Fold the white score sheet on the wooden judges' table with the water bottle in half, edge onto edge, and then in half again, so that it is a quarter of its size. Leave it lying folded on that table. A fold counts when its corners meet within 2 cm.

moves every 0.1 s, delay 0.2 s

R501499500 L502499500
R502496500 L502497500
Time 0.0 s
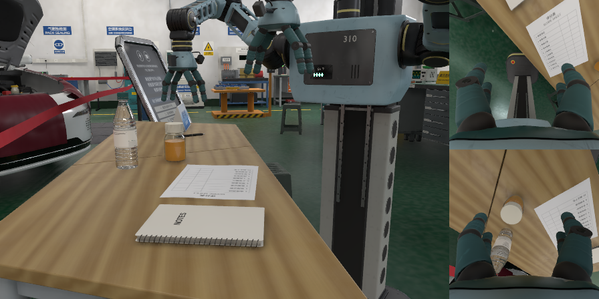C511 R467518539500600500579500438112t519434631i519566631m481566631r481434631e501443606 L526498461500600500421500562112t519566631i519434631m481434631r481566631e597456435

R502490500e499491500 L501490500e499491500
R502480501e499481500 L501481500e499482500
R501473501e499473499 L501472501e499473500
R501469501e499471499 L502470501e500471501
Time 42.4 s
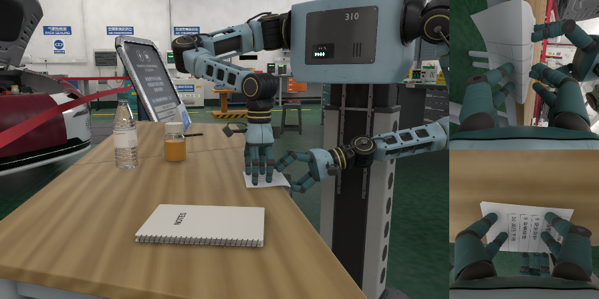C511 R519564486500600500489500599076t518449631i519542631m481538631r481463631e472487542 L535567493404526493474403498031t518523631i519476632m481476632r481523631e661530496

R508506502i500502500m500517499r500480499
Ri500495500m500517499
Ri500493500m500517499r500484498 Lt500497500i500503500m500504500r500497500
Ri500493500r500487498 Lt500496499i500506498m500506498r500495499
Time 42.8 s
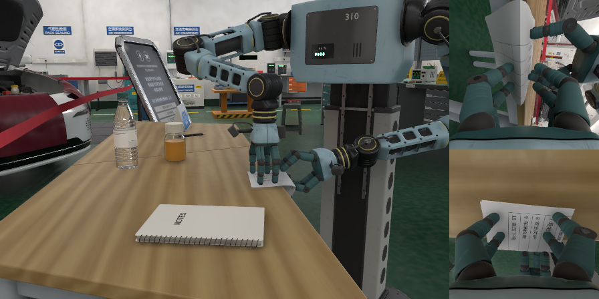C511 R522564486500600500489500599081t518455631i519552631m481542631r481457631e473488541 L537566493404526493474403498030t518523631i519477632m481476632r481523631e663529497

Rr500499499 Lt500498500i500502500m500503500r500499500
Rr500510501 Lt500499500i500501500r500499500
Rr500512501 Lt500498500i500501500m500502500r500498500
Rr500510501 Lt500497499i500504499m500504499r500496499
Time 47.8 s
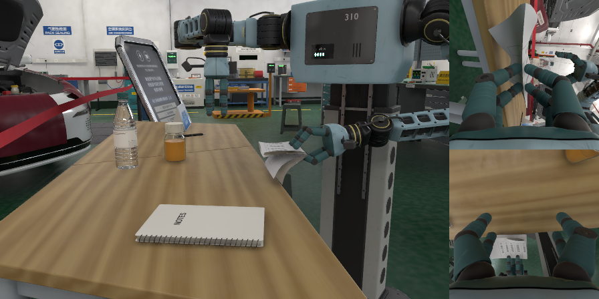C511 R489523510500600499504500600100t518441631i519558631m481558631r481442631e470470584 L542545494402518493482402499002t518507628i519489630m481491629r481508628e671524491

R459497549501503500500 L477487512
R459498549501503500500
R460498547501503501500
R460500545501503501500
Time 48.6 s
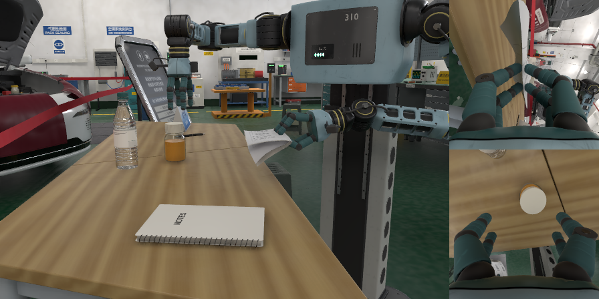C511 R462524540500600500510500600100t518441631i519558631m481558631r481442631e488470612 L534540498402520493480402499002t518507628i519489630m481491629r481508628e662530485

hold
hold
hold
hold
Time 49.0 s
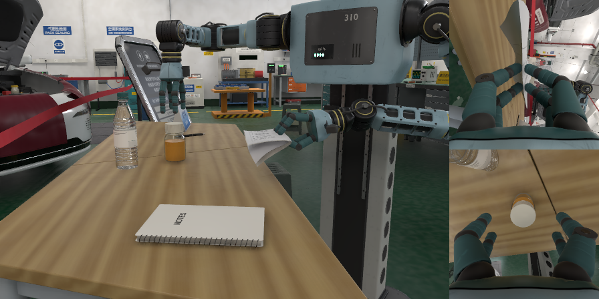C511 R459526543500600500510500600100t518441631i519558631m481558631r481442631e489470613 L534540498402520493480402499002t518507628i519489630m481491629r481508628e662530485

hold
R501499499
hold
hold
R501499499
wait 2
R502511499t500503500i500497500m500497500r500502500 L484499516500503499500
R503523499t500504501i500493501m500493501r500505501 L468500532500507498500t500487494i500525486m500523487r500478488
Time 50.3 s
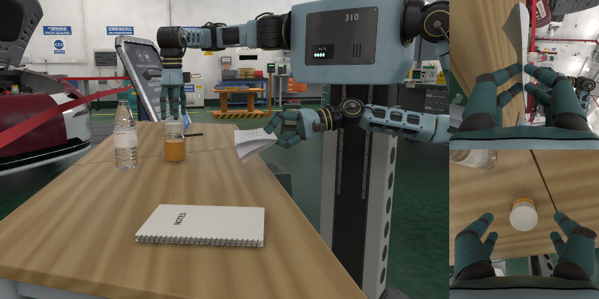C511 R459532543500600501510499599089t518446632i519551631m481552632r481447632e488470612 L525540506402522498478402500001t518507628i519490630m481491629r481508628e652535485

R502535500t500503499r500502499 L463502535499511497500t500486493e448505494
R502534501t500504500i500495500m500495500r500504500 L465502532500512497500
R501524501t500504500r500504500 L468503528500511497500e451498484
R501512501t500505500i500495500m500495500r500504500 L472503525500511497500e453495479
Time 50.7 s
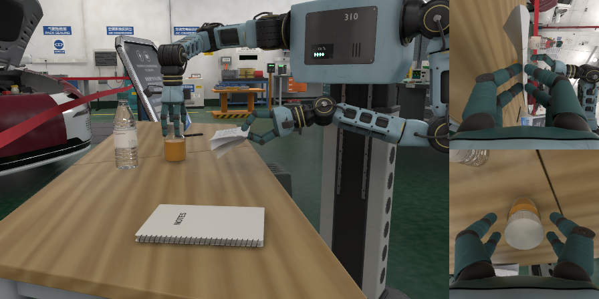C511 R459544542500600501510499599080t518451631i519547631m481547631r481451631e486470611 L511541519404525509475403503001t518507628i519490630m481491629r481508628e634538485

Rt500505500i500495500m500495500r500504500 L476504521500511497500
Rt500505500i500495500m500495500r500509500 L479505517499511497500
Rt500505500i500495500m500495500r500504500 L482506513499511496500e461486474
Rt500505500i500495500m500495500r500509500 L483508509498512494500e460481468
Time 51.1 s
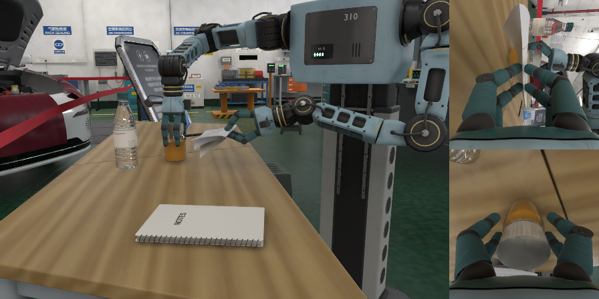C511 R459551543500600501510499599068t518457631i519542631m481542631r481455631e485471610 L500542529407528522473404507001t518507628i519490630m481491629r481508628e616537479

Rt500505500i500495500m500495500r500504500 L484516503497512491500e459476464
Rt500505500i500495500m500495500r500504500 L485525497496512489500
Rt500505500i500495500m500495500r500505500 L491534495495509486500e464473470
Rt500505500i500495500m500495500 L498538495495505486500e472478480
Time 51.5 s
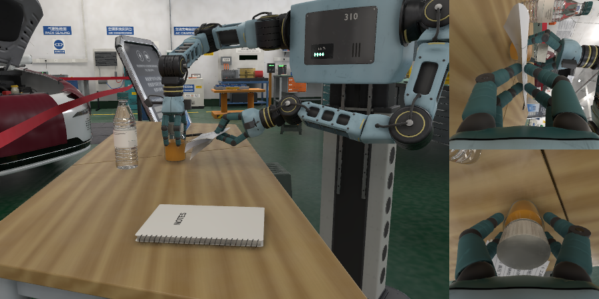C511 R459551543500600501510499599057t518463631i519536631m481536631r481463631e485470610 L494546533412535533467406513001t518507628i519490630m481492629r481508628e603530469

Rt501500500r500505500 L502529496496502489500
Rt500507499i500490498m500490498r500510498
Rt500515497i500477495m500478495r500522495 Lr500476486
Rt500523494i500467489m500467489r500533489
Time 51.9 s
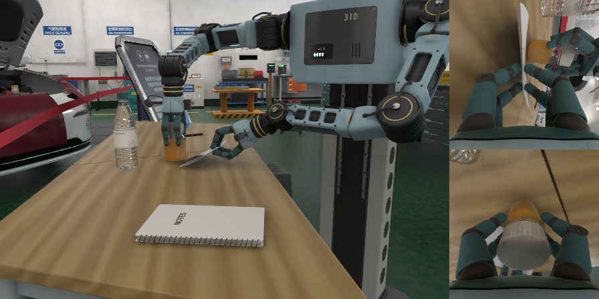C511 R459551543500600501510499600052t519465631i519534631m481533631r481466632e486470610 L492557531420548535456413520001t518507628i519490630m481492629r481508628e596525464

Rt500522494i500467489
hold
hold
hold
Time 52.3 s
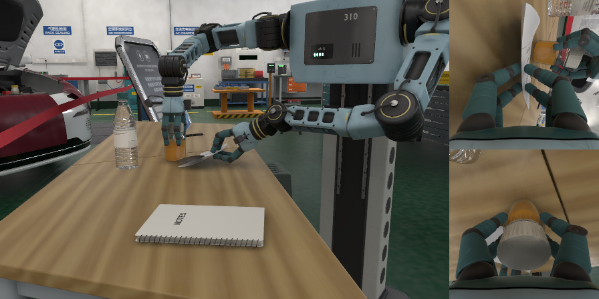C511 R459551543500600501510499599047t519468630i519532631m481531631r481468631e486470610 L492558531421550535454413520001t518507628i519490630m481492629r481508628e596525464

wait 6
L502500500
R501498500
L502499500
hold
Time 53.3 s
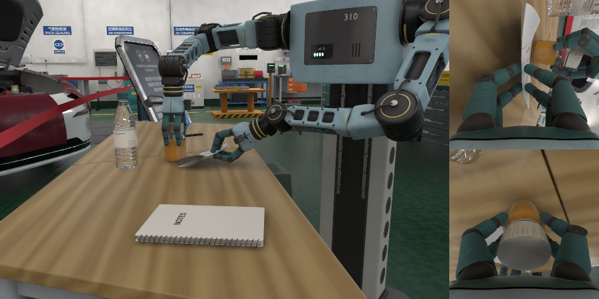C511 R459551543500600501510499599047t519468630i519532631m481531631r481468631e485470610 L493558531421550535454413520001t518507628i519490630m481492629r481508628e596525464

hold
hold
R502490500
R502482500
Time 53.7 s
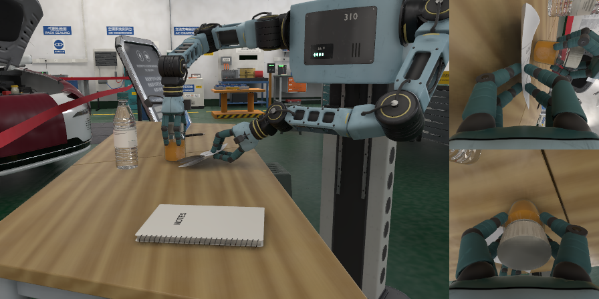C511 R459551543500600501510499600047t519468630i519532631m481531631r481468631e486470610 L493558531421550535454413520001t518507628i519490630m481492629r481508628e596525464

R502477500
R503478500
R507480496 L498500502
R513483493e500502501 L494501504
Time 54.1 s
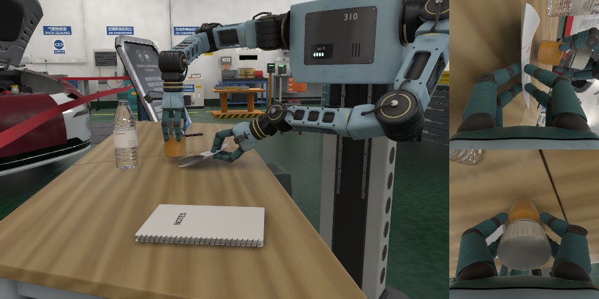C511 R459546543500600500510500599047t519468630i519532631m481531631r481468631e487470611 L493558531421550535454413520001t518507628i519490630m481492629r481508628e596525464

R518489490e498503499 L491501505
R520495489e497503498 L490501505
R519501491i501467489m501468489r501531490 L489500505
R515506493 L490500505
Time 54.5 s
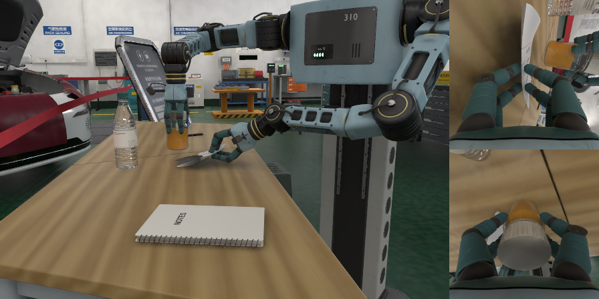C511 R463541540499600500510500599047t519468630i519532631m481531631r481468631e487470611 L490559532421550536454413520001t518507628i519490630m481492629r481508628e593525465

R510513495 L493500504
R505518498i501467488m501468489r501531490
R503517499
R502513500
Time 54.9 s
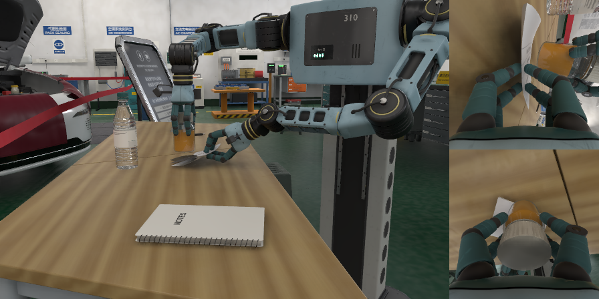C511 R467544538500600501510499600047t519468630i519532631m481531631r481468631e485471609 L487559534421550535454413520001t518507628i519490630m481492629r481508628e591524467

R502509500i501467489m501468489r501531490 L502499500t500490496i500520489m500518490r500482491
R501506501i501467489m501468489r501531490 Lt500501501i500505498m500504498r500496499
R501504501i501467488m501468489r501531490 Lt500508503i500495501m500494502r500506502
R501502500i501467488m501468489r501531490 L504498499t500511502i500492501m500490502r500509502
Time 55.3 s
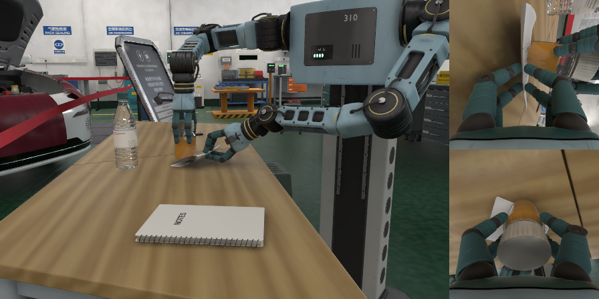C511 R468549538500600501510499600047t519468630i519532631m481531631r481468631e484471609 L487559534421550535454413520001t518507628i519490630m481492629r481509629e591524467

R501501500t499520495i501467488m501468489r501531490 L508496497t500511502i500491501m500490502r500508501
Ri501467488m501468489r501531490 L514495494t500506501i500494501
Ri502467488m502468489r502531490 L520494491t500502500m500497500r500503500
Ri502467488m502468489r502531490 L525492489499500499500t500499500i500501500m500500499r500501500
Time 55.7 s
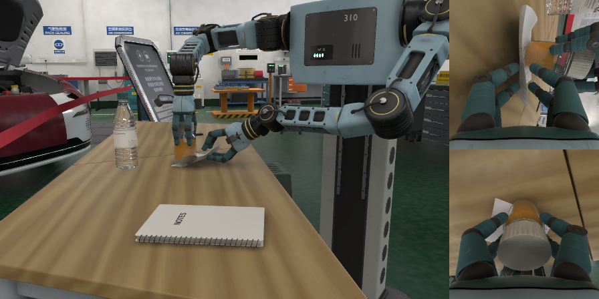C511 R468550538500600500510500600047t519468630i519532631m481531631r481468631e484471608 L488559533421550535454413520017t518517631i519484631m481484631r481516631e591524467

Ri502467488m502468489r502531490 L522488491498500497500i500501500m500501500r500499500
Ri502467488m502468489r502531490 L515483494498500495500
Ri502467488m502468489r502531490 L507477498497500493500t500495498i500507498m500507498r500493498e490487492
Ri502467488m502468489r502531490 L501473501496500491500t500497500i500503500m500504500r500497500
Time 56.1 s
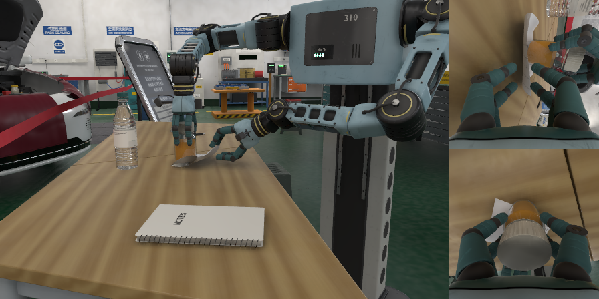C511 R468550538500600500510500599047t519468630i519532631m481531631r481468631e484471608 L495555530422552535453414521021t518519631i519482631m481481631r481519631e596524460

Ri502467488m502468489r502531490 L495475504496500490500t500494498i500508497m500508497r500492497
Ri502467488m502468489r502531490 L488481506496500490500t500498501i500501501m500501501r500499501
Ri502467488m502468489r502531490 L482488509496500491500t500496499i500507498m500506498r500494498
Ri502467488m502468489r502531490 L477493511496501492500t500502501i500498501m500497501r500503501
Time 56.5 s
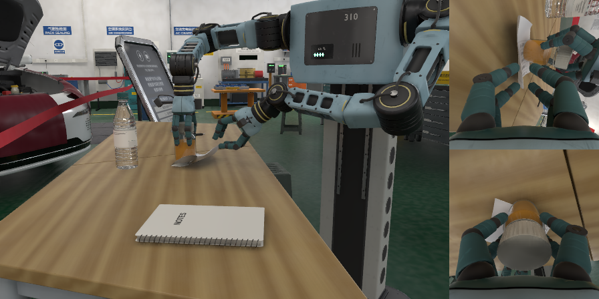C511 R468550538500600500510500599047t519468630i519532631m481531631r481468631e484471608 L495548530427561532445420524011t518514630i519487630m481487630r481513630e589518460

Ri502467488m502468489r502531490 L477502511497501493500t500501501i500498501m500498501r500501501
Ri502467488m502468489r502531490 L481511510497500494500e478486519
Ri502467488m502468489r502531490 L490519505m500499501r500501501e486490511
Ri502467488m502468489r502531490 L499523501e495496503
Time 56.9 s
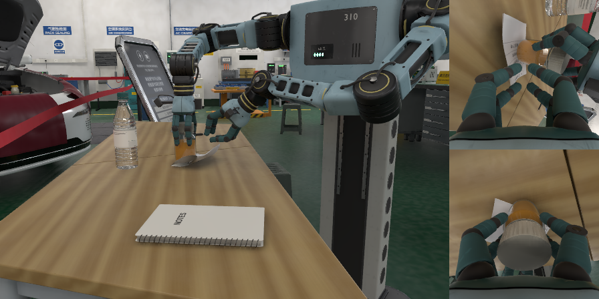C511 R468550538500600500510500599047t519468630i519532631m481531631r481468631e484471608 L487547533434569530437427528011t518514631i519487630m481487630r481513630e580512466

Ri502467488m502468489r502531490 L507525497e504503498
Ri502467488m502468489r502531490 L511525495e508508497
Ri502467488m502468489r502531490 L512526495e510510498
Ri502467488m502468489r502531490 L511525496e510510499
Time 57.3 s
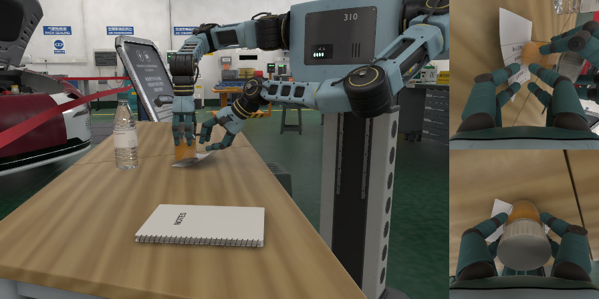C511 R468550538500600500510500600047t519468630i519532631m481531631r481468631e484471608 L487554534435570529436429529012t518514631i519486631m481487631r481514631e579512466

Ri502467488m502468489r502531490 L508518497m500498501
Ri502467488m502468489r502531490 L505510498
Ri502467488m502468489r502531490
Ri502467488m502468489r502531490 Lm500495502
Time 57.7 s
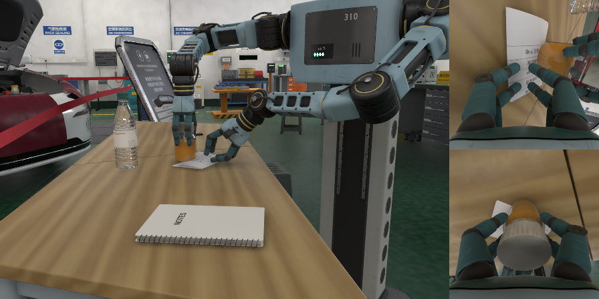C511 R468550538500600500510500599047t519468630i519532631m481531631r481468631e484471608 L490562532435570529436429529011t518514631i519487631m481489630r481514631e582515466

Ri502467488m502468488r502531490 Li500497501m500494502
Ri502467488m502468488r502531490 Li500496501m500493502
R501500500t499510498i501483496m501483496r501516496 Lm500492502
Rt500501500i500501500m500501500r500501500 Li500495502m500491503
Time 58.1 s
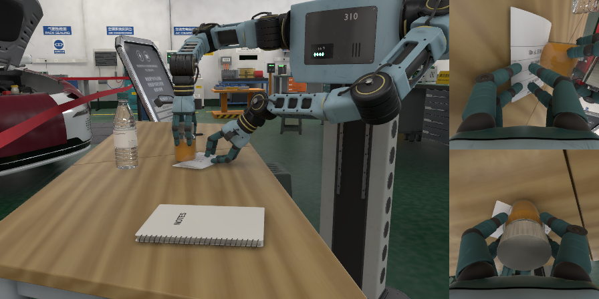C511 R468550538500600501510499600047t519468630i519532631m481531631r481468631e484471608 L490562532435570529436429529009t518514631i519489630m481490630r481514631e582515465

Rt500498500i500502500m500502500r500498500 Lm500490503
R502499500t500496500i500504500m500504500r500496500 Li500494502m500489503
Li500494502m500489503
Li500493502m500488503
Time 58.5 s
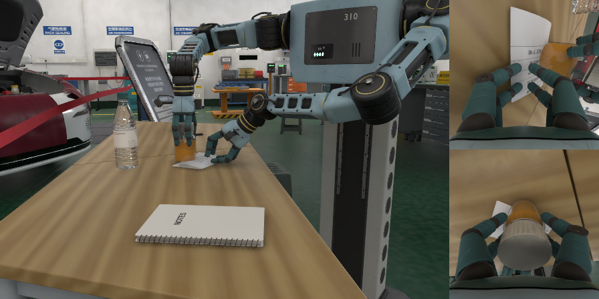C511 R468550538500600500510500600052t519466630i519534631m481534631r481467631e484471608 L490562532435570529436429529010t518514631i519488630m481490630r481514631e582515465

R501499500
Li500493502m500487503
Rt500497500i500503500m500505500r500496500 Li500493502m500487503
Ri500504500 Li500492502m500486503
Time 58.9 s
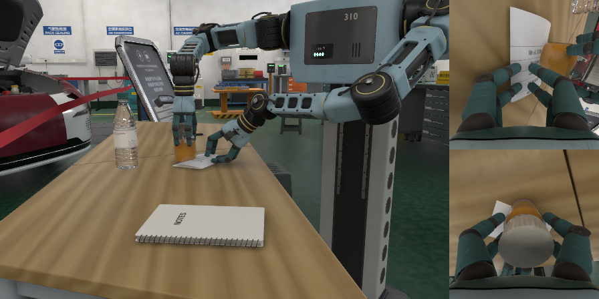C511 R468550538500600501510500600058t519463630i519537631m481535631r481464631e484471608 L490562532435570529436429529010t518514631i519488630m481489630r481514631e582515465

Ri500504500 Lm500486504
Ri500502500 Lm500486504
Rt500496501i500503500m500504500r500496500 L503495499t500501500i500491503m500484504r500501500
L506483498
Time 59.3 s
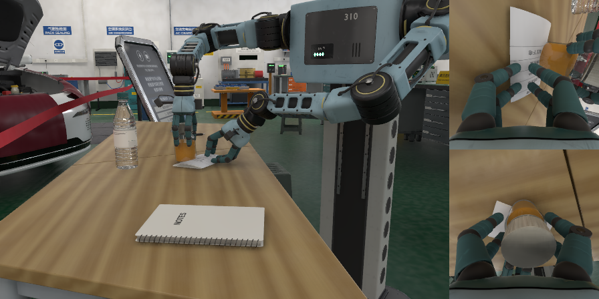C511 R468550538500600501510500600063t519461630i519540631m481539631r481461631e484471608 L490562532435570529436429528011t518514631i519487630m481488630r481514631e582515465

R501492500t500494500i500506500m500506500r500493500 L509474497500500501500t500502500i500489502m500482503r500503500
R502479500t500496500r500495500e505501505 L512470496501499503500i500497500r500502500
R502467500t500494500i500507500m500507500r500493500e507500508 L516472496502498506500t500504500i500500499m500498499r500504500
R502461501e507500508 L520475496503496508500i500503498m500507498
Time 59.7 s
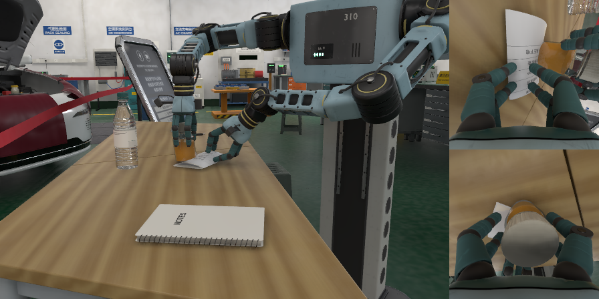C511 R468549538500600500510500600072t519456631i519544631m481544631r481456631e485470609 L491556531435570529436429528021t518515632i519478633m481474634r481515631e583514462

R501458500t500494500i500506500m500506500r500494500e506499506 L525478496504495510500t500506500i500499499m500506498r500506500
R501458500e504500504 L529480496504495512500i500499499
R503459500t500495500i500505500m500505500r500495500 L533483496504495512500t500506500i500495500m500499499r500506500
R505462502 L538486496504495512500
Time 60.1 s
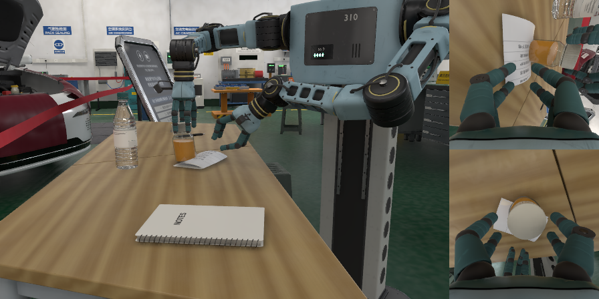C511 R468536538499600500510500599084t519450631i519550631m481550631r481450631e487470611 L498548530427563528442422523025t518520632i519479632m481477632r481520631e590517457

R510465505t500496500i500504500m500505500r500495500 L542489496505495512500t500506500i500494500m500495500r500506500
R517468508i500503500 L547492496505495513500m500496500e553521496
R525470512t500496500i500504500m500504500r500496500 L541495496504495511500
R533473515m500503500e517504515 L527497498
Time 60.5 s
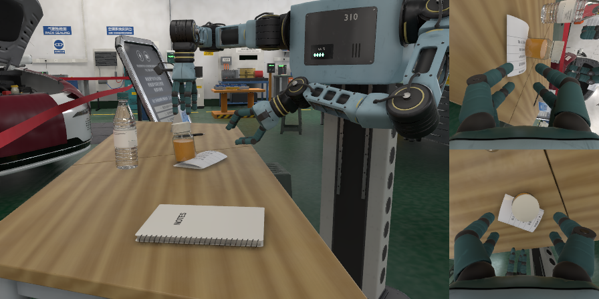C511 R469524539499600500510500600093t519445631i519554631m481554631r481445631e489470613 L510543528418551526452414516036t518527632i519474632m481474631r481526631e605524453

R530479515
R520488510
hold
L501500500
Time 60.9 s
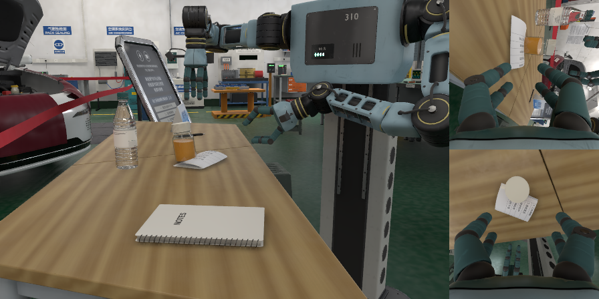C511 R479515543499600500510500599100t519442631i519558631m481558631r481442631e494471617 L518542527413544525458410512040t518528632i519472631m481472631r481528631e612527454

hold
hold
hold
hold
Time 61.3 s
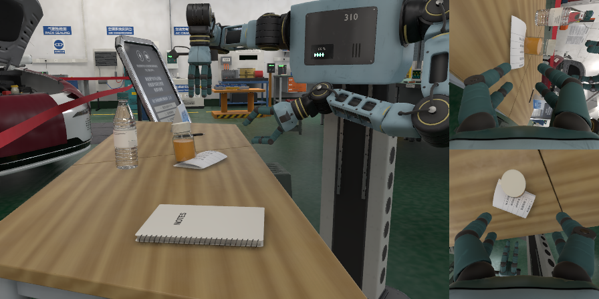C511 R480515544500600500510500600100t519442631i519558631m481558631r481442631e494471617 L518542527413544525458410512040t518528632i519472631m481472631r481528631e612527454

hold
hold
hold
R502500501
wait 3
R501499500
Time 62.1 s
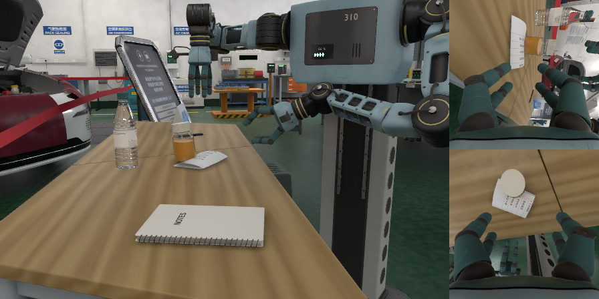C511 R480515544500600501510500599100t519442631i519558631m481558631r481442631e494471618 L518542527413544525458410512040t518528632i519472631m481472631r481528631e612527454

hold
hold
hold
hold
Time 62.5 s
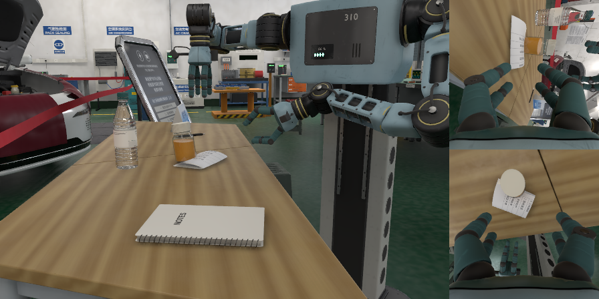C511 R480515544500600501510499599100t519442631i519558631m481558631r481442631e494471618 L518542527413544525458410512040t518528632i519472631m481472631r481528631e613527454

hold
hold
hold
hold
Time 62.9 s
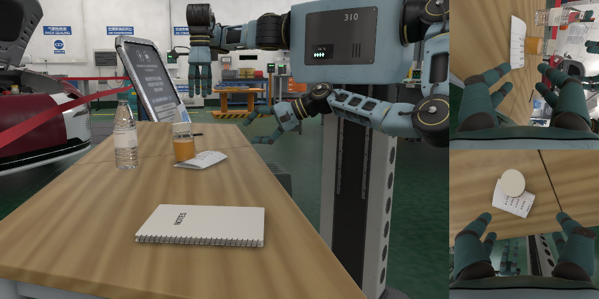C511 R480515544500600501510500600100t519442631i519558631m481558631r481442631e494471617 L518542527413544525458410512040t518528632i519472631m481472631r481528631e613527454

done
